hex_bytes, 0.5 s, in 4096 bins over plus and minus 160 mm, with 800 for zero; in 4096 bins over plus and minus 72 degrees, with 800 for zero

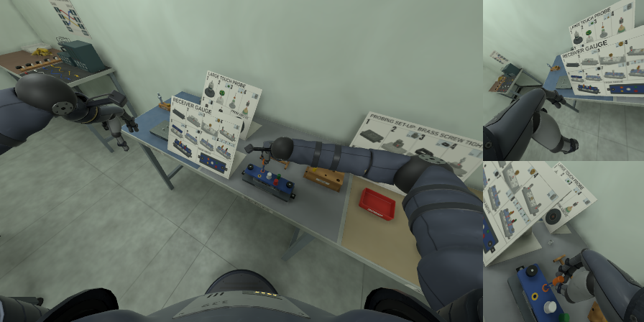R 105 537 457, -4 100 5, 1 -5 100, 5, tips 15 36 124, 25 58 126, 6 54 125, -10 43 56, -22 42 51. L -360 346 391, 0 100 0, 17 0 -99, 73, tips 15 -3 125, 24 -91 126, 6 -91 126, -10 -40 66, -21 -39 59. Base. Head 0 50. Camera 679, 0 77 64, 100 0 0

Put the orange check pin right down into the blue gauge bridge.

7F47F3845800800800FFF8008008008008008008008008008008008008008008008008008008008008003CB800800800800800800800800800800800800800800800800800800800800
